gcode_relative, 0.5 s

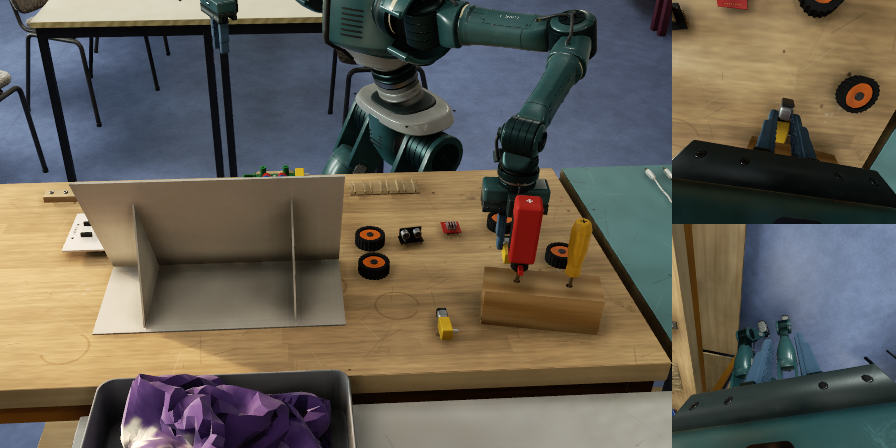R 342 -191 204, 0 0 -100, -1 -100 0, 30. L 164 662 66, 1 0 -100, -82 58 0, 18. Base. Camera 1021 1509 844, -43 -73 -54, -86 51 0

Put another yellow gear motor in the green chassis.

T2 G91 G1 X42.4 Y-76.2 Z48.8 A-0.2 B0.4 C1.0 S12.0
